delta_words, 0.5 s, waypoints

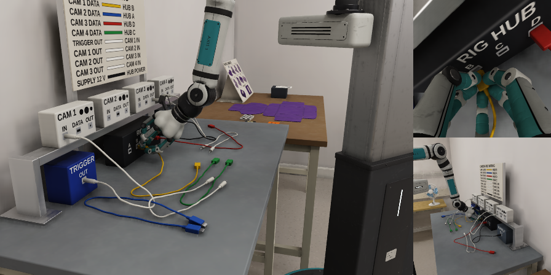R -191 349 1082, -70 68 21, 65 73 -20, 19, tips 0 -16 146, 14 -5 146, 9 15 147, -11 15 147, -15 -5 145. Base. Camera 401, 0 29 96, 100 0 0

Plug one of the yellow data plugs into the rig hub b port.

R left 15 up 5 away 3 tipaway 1 tipleft 1 close 17t500503498i495501497m496492495r505492496l505502498 B500500500
